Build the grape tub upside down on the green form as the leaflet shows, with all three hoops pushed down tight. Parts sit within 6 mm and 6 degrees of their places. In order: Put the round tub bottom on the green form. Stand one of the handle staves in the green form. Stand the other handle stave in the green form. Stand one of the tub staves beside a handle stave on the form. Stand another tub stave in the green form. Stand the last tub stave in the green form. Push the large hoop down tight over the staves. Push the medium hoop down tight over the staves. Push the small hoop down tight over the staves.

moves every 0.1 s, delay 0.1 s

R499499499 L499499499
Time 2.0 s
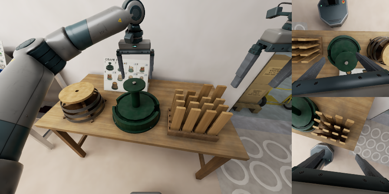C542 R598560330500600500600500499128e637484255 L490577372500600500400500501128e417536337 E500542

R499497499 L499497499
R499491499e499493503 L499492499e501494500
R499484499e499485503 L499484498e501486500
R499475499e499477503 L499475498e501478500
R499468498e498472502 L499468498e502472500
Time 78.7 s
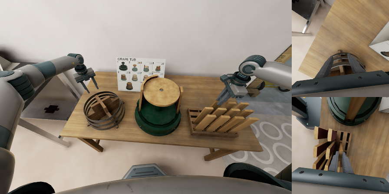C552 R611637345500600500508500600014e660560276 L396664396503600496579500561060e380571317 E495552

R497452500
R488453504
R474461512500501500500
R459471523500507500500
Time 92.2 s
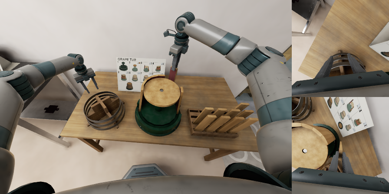C552 R546614397503600505559494580014e606560335 L396664395503600496579500561060e380571317 E495552

R491502491
hold
hold
hold
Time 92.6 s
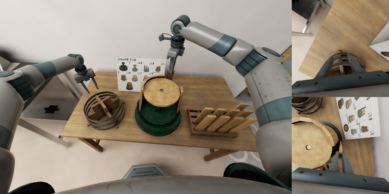C552 R542616394502600506546494589014e605561336 L396664395503600496579500561060e380572317 E495552

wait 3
R501499499
R502499499
hold
hold
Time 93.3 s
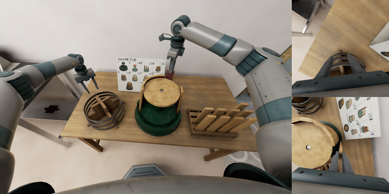C552 R542616394502600505546494589014e605562336 L396664395503600496579500561060e380572317 E495552

hold
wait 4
R498500493
R496502488500499499500
R494505485
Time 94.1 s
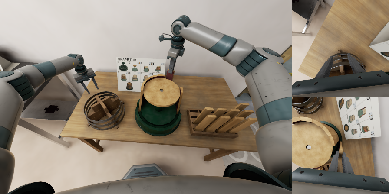C552 R542616393502600506546494589014e605562335 L396664395503600496579500561060e380572317 E495552

R494507486
R495510488
R496513491501500500500
R496513492502500499500
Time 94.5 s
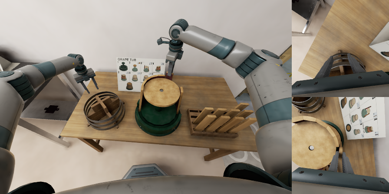C552 R540619390503600506545494589014e606563335 L396664395503600496579500561060e380572317 E495552

R495512493
R495508494502500499500
R496506495502500499500
R498503496
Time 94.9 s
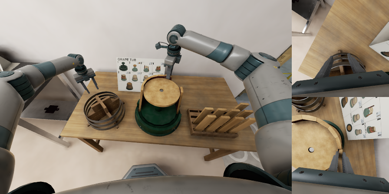C552 R539623388504600508545491589014e606566335 L396664395503600496579500561060e380572317 E495552

hold
hold
hold
hold
hold
